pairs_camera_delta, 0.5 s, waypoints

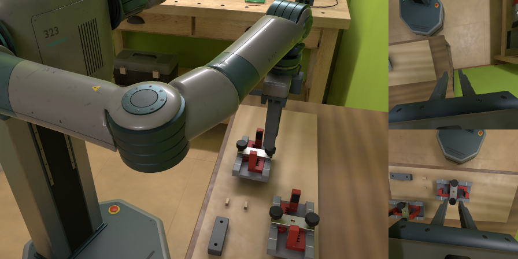R 170 15 816, 0 81 59, 33 -56 76, 33. L 300 -263 1073, 0 81 59, 25 -57 78, 33. Base. Camera 608, -1 -81 -59

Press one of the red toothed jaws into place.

R: position x=-16 y=-26 z=+30 rotation rx=+0.1 ry=-2.1 rz=-1.4 grip=-5 | L: position x=+0 y=+0 z=+0 | base forward=+0 left=+0 turn_left=+0.0
